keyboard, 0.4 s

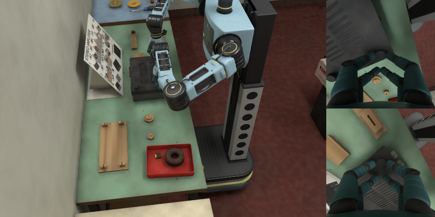R -74 1112 1440, 0 100 0, 84 0 -55, 19, tips 18 -17 131, 19 18 131, -19 12 129, -19 -11 129. L -45 1112 1201, 0 100 0, 93 0 -36, 19, tips 19 17 130, 19 -18 131, -19 -8 127, -19 7 127. Base. Camera 2030, -3 73 68, 100 4 0

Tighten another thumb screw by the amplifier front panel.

R> a4 w14 e49 x15 thumb 0 -1 1 middle 0 1 0 ring 0 -2 0 L> a8 f1 w14 e48 x15
